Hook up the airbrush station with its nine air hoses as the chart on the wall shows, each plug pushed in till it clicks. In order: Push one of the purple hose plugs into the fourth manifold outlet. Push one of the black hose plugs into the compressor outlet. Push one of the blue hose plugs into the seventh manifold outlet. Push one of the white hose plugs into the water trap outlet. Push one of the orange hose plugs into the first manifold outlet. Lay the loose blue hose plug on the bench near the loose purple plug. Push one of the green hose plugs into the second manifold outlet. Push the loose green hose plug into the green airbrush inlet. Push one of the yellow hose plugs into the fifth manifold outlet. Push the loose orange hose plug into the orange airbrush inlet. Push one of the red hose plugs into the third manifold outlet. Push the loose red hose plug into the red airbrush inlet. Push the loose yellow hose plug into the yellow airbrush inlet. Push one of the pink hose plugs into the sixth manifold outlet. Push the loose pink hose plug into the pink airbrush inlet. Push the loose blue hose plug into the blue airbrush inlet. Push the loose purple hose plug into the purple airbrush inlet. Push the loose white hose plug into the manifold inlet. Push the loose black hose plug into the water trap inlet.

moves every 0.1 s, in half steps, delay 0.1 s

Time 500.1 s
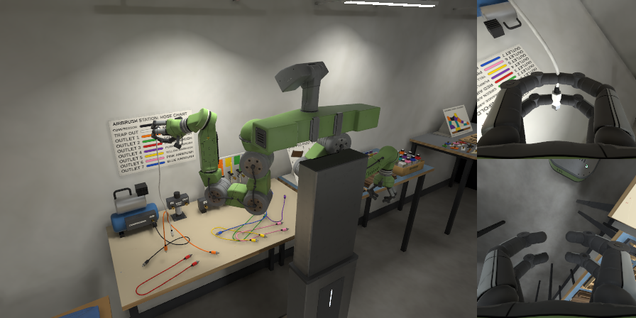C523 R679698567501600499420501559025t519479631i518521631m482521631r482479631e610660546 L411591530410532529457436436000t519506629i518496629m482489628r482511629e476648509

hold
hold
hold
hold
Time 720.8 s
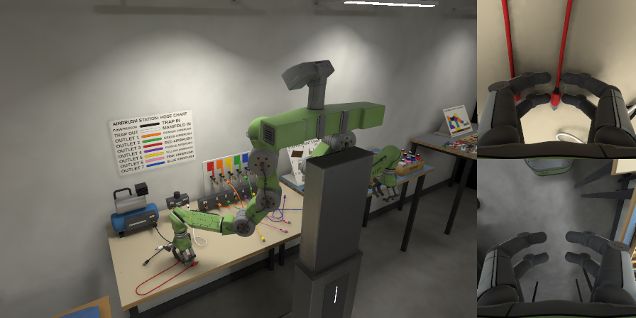C523 R685699572500600499458501591025t518479631i518521630m482521631r482479631e617664551 L428747518499600499425500566013t518514631i518485631m482484631r482516630e503683504

Lt500498500i500505500m500501500r500498500
Lt500497500i500505500r500501500
Lt500496500i500505500m500499500
Lt500496500i500505500
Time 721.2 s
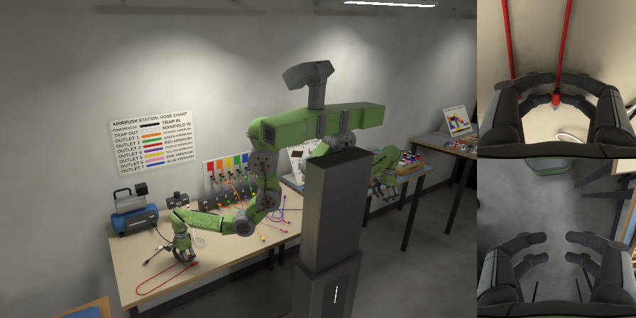C523 R685699572500600499458501591025t518479631i518521630m482521631r482479631e617664551 L428747518499600499425500566005t518512631i518491631m482486631r482514631e503683504

Lt500496500i500505500
Lt500496500i500505500
Lt500496500i500506500
L500502498t500497498i500506497m500505498r500495498
L500500498t500490492i500516488m500516491r500484491
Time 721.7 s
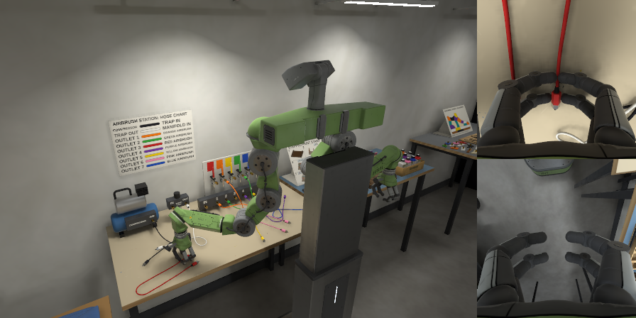C523 R685699572500600499458501591025t518479631i518521630m482521631r482479631e617664551 L428747518499600498425500566000t518509632i518493632m482485631r482515631e503683504

L500496500t500484487i500525480m500525484r500476484
L500488500t500483487i500525479m500524484r500477484
L500480500i500524481m500523485r500478485
L502474500i500524480m500523484r500477484
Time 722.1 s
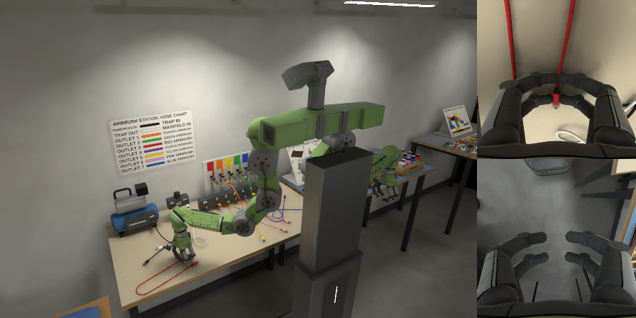C523 R684699572501600499458501591025t518479631i518521630m482521631r482479631e617664551 L428746518499600498425501566000t519508630i518495630m482488629r482512629e503683504

L502472500t500483487i500525480m500524483r500476484
L500476500i500526479r500475483
L500486500
L500494498500500500500t500482487
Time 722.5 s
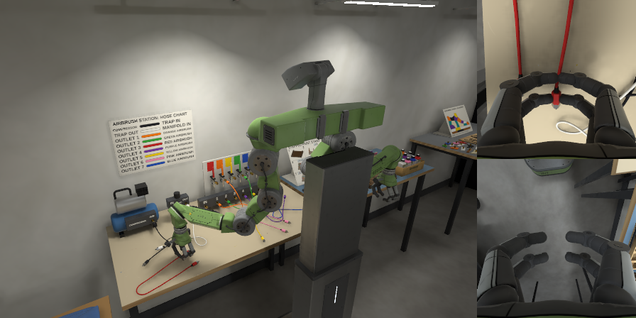C523 R685699572500600499458501591025t518479631i518521630m482521631r482479631e617664551 L428740518499600499425500566000t519508630i518495630m482488629r482512629e503682504

Lt500482486m500525482
hold
L500498500
L502484502500496500500
L500464502500492500500
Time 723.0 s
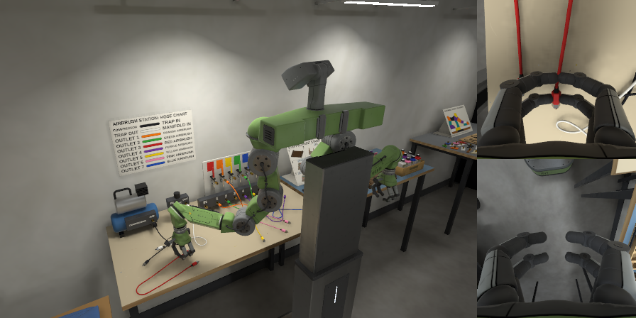C523 R684699572501600499458501591025t518479631i518521630m482521631r482479631e617664551 L428739518499600498424500565000t519508630i518495630m482488629r482512629e503682504

L500434504500486500500e492492502
L498410508500482500500e484482504
Re500502500 L496394514500478500500e478466508
L494388516500476498500
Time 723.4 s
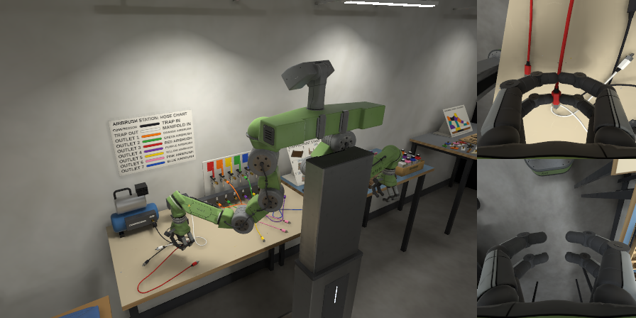C523 R684699572500600499458501591025t518479631i518521630m482521631r482479631e617664551 L427721520498600499416499555000t519508630i518495630m482488629r482512629e501677505

L494388518500476498500
L496390520500476498500
L503404530500476498500
L515424544500476498500
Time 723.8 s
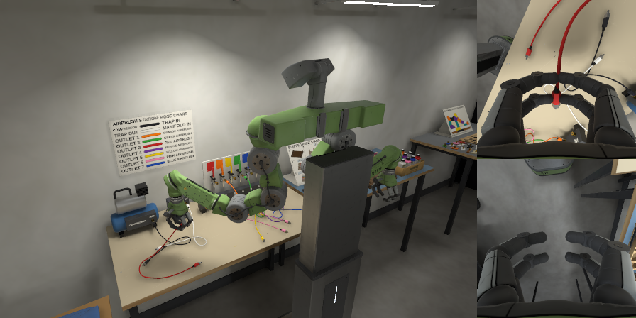C523 R684699572501600499458502591025t518479631i518521630m482521631r482479631e617664551 L426701524499600498409500541000t519508630i518496630m482488629r482512629e497667506

L533454563500476498500
L546480579500476498500
L554496591500476500500
L556504595500476500500
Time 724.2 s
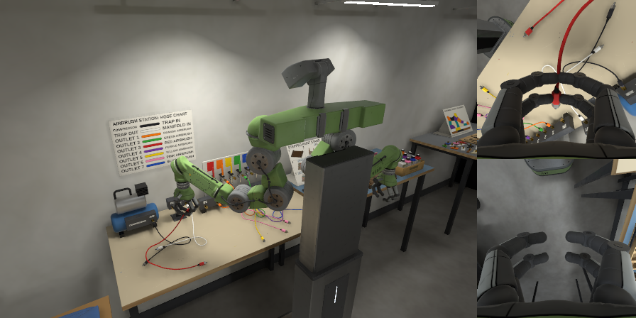C523 R684699572501600499458501591025t518479631i518521630m482521631r482479631e617664551 L434692538499600498403500524000t519508630i518496630m482488629r482512629e499657509

L560506593502476498500
L564504589502476498500
L568506587502478500500
L574508585502478500500e518504518
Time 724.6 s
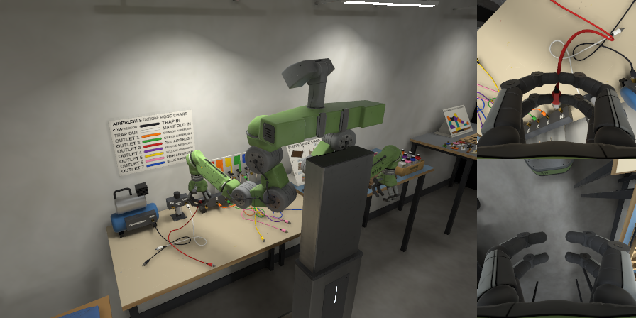C523 R684699572501600499458502591025t518479631i518521630m482521631r482479631e617664551 L447694559500600498400500506000t519508630i518496630m482488629r482512630e505655513

L580506580502476498500e518506518
L583504574502476498500m500525482e518506516
L587504568502476498500e520504514
L591504564502476498500e520500514
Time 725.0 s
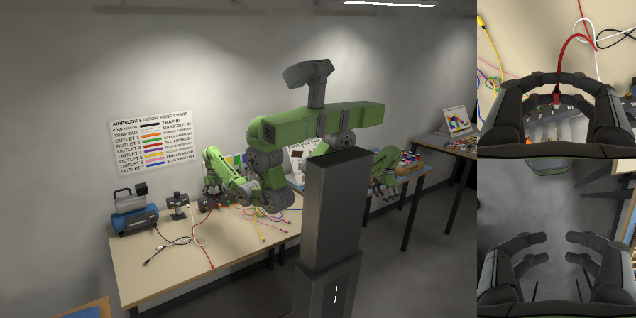C523 R685699572501600499458502591025t518479631i518521630m482521631r482479631e617664551 L465695576500600498401499488000t519508630i518496630m482488629r482512630e509656517

L595504558500476498500e522502514
L597506554500476498500
L599504550502476498500
L601504548502478498500e522500516
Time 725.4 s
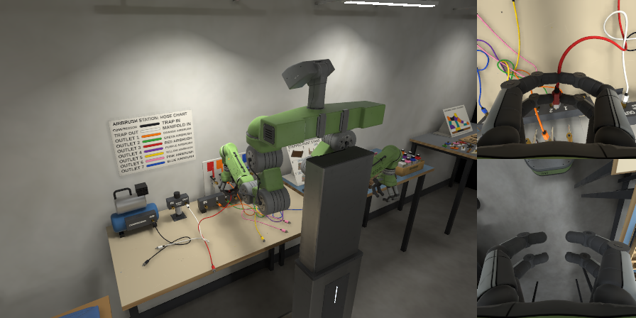C523 R685699572501600499458502591025t518479631i518521630m482521631r482479631e617664551 L486696589500600498405499470000t519508630i518496630m482488629r482512630e513656520

L599512544502478498500e520508520
L593520542500478498500e520506522
L571536535500482498500e516506518
L545550529502486498500
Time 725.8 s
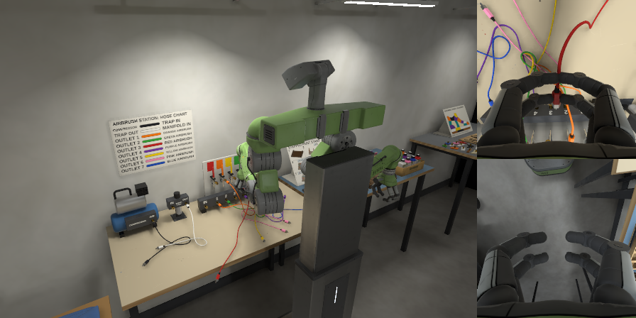C523 R685699572501600499458501591025t518479631i518521630m482521631r482479631e617664551 L507700598500600498411499455000t519508630i518496630m482488629r482512630e518656525

L520564518r500474481
L502572512
L492572510502500500500
L486568514
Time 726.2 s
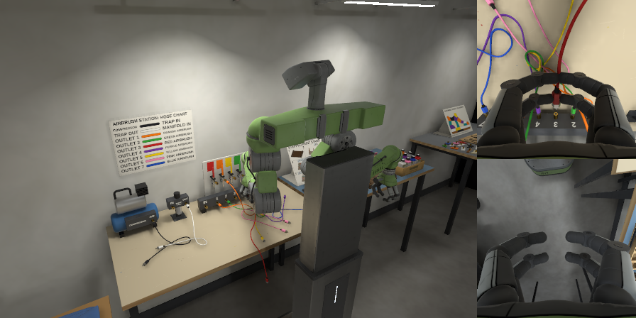C523 R685699572500600499458501591025t518479631i518521630m482521631r482479631e617664551 L511714603501600498413500451000t519508630i518496630m482488629r482512630e519661527

L480558524
L473546535
L467534549
L463528557
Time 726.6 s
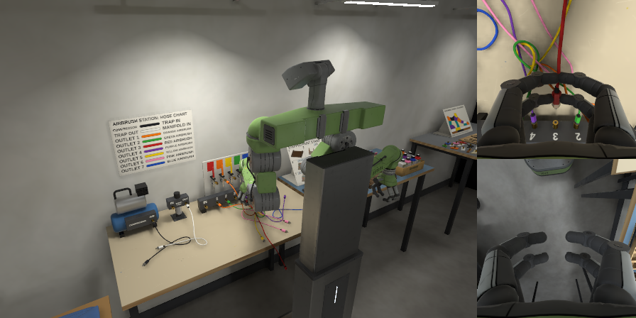C523 R685699572500600499458501591025t518479631i518521630m482521631r482479631e617664551 L507726609501600497413500451000t519508630i518496630m482488629r482512630e518665532

L463528555
L463530551
L467530545
L473526537
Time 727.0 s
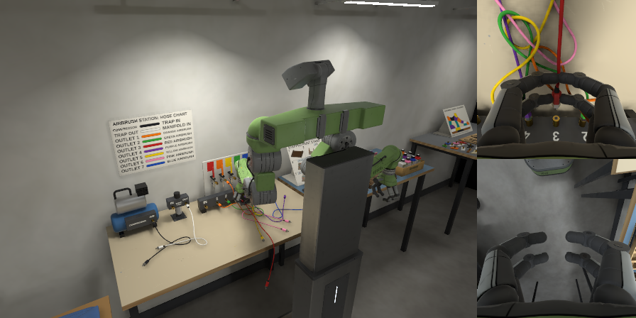C523 R685699572500600499458501591025t518479631i518521630m482521631r482479631e617664551 L500732621501600498413500451000t519508630i518496630m482488629r482512630e514663545

L481518526
L488510514
hold
hold
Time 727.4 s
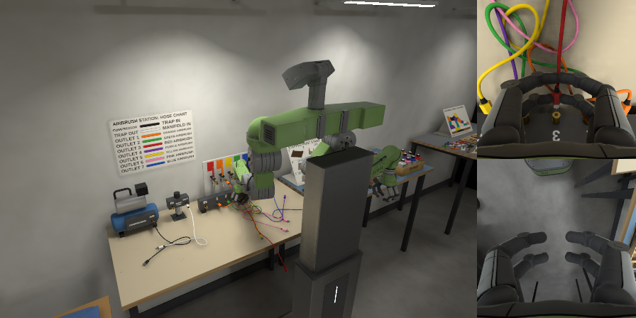C523 R685699572500600499458501591025t518479631i518521630m482521631r482479631e617664551 L497736627501600499413500451000t519508630i518496630m482488629r482512630e512661552

hold
L498502498
hold
hold
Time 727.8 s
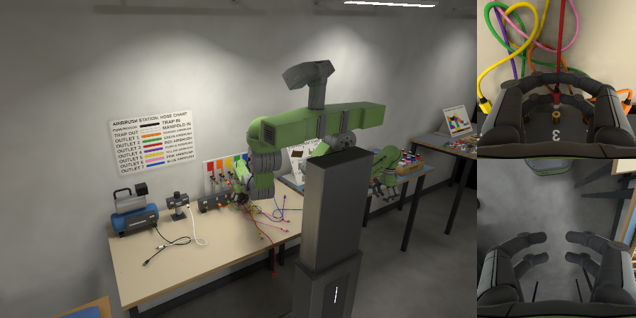C523 R685699572500600499458501591025t518479631i518521630m482521631r482479631e617664551 L497736627501600499413500451000t519508630i518496630m482488629r482512630e512661552

hold
hold
hold
hold
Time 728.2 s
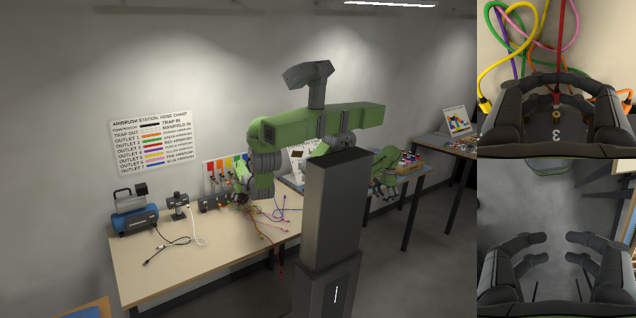C523 R685699572500600499458501591025t518479631i518521630m482521631r482479631e617664551 L497736627500600499413500451000t519507630i518496630m482488629r482512630e512661552

hold
hold
hold
hold
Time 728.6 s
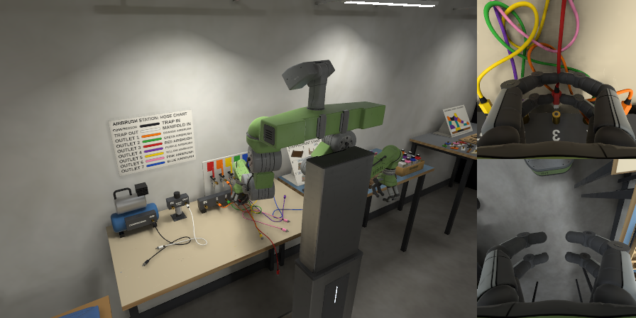C523 R685699572500600499458501591025t518479631i518521630m482521631r482479631e617664551 L497736627500600499413500451000t519507630i518496630m482488629r482512630e512661552

hold
hold
hold
hold
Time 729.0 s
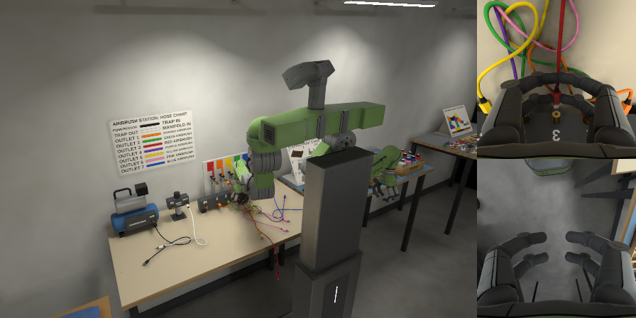C523 R685699572500600499458501591025t518479631i518521630m482521631r482479631e617664551 L497736627500600499413500451000t519507630i518496630m482488629r482512630e512661552

hold
hold
hold
hold
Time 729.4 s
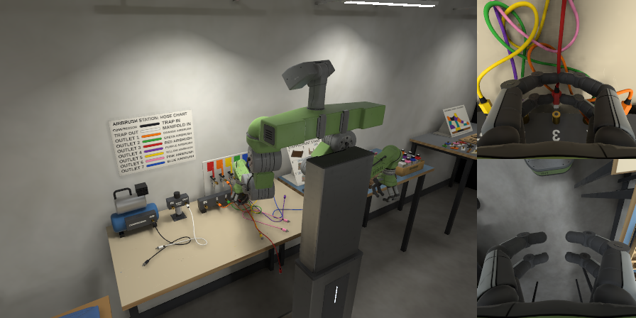C523 R685699572500600499458501591025t518479631i518521630m482521631r482479631e617664551 L497736627500600499413500451000t519507630i518496630m482488629r482512630e512661552

hold
L492500506
L486500514
L486498514
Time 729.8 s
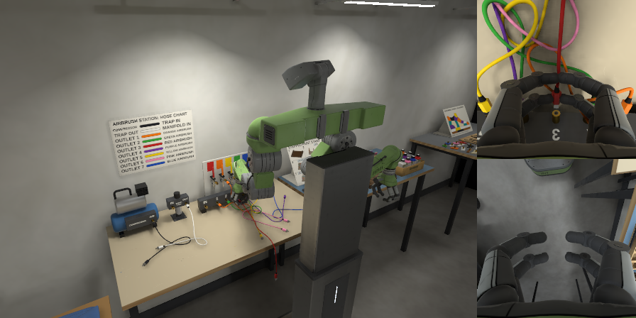C523 R685699572500600499458501591025t518479631i518521630m482521631r482479631e617664551 L496736628501600499413500451000t519507630i518496630m482488629r482512630e512661553

L490500512
L492502512
L492500512
L490500514
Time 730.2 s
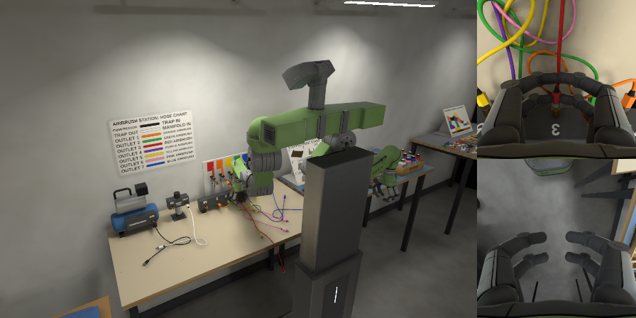C523 R685699572500600499458501591025t518479631i518521630m482521631r482479631e617664551 L494736631500600499413500451000t519507630i518496630m482488630r482512630e510659557

L488500516
L488498518
L488500516
hold
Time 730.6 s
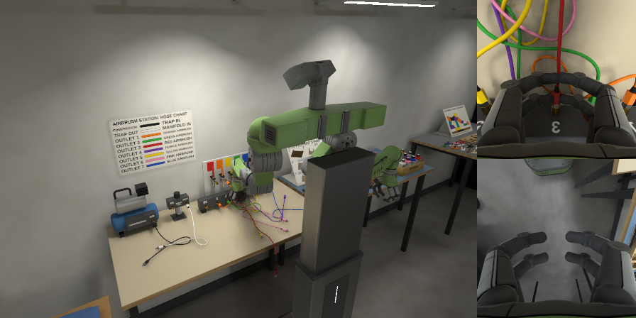C523 R685699572500600499458501591025t518479631i518521630m482521631r482479631e617664551 L494736632500600499413500451000t519507630i518496630m482488629r482512630e510657559

L490498512
hold
hold
hold
